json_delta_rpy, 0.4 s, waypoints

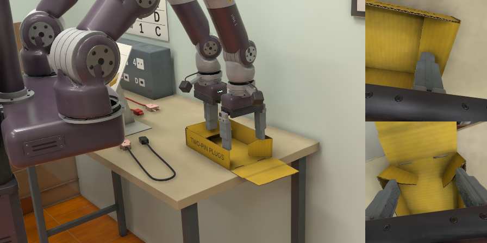R 463 -83 862, 1 -1 -100, -100 -7 -1, 93. L 454 71 857, 0 2 -100, -8 100 2, 0. Base. Camera -191 -1170 1374, 39 86 -34, 90 -43 -7

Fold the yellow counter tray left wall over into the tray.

{"right": {"position": {"x": -0.9, "y": -0.7, "z": -11.5}, "rotation": {"roll": 0.6, "pitch": 0.6, "yaw": -0.5}, "grip": 1.00}, "left": {"position": {"x": -0.2, "y": 10.5, "z": -13.0}, "rotation": {"roll": -3.8, "pitch": -0.4, "yaw": 0.0}}}
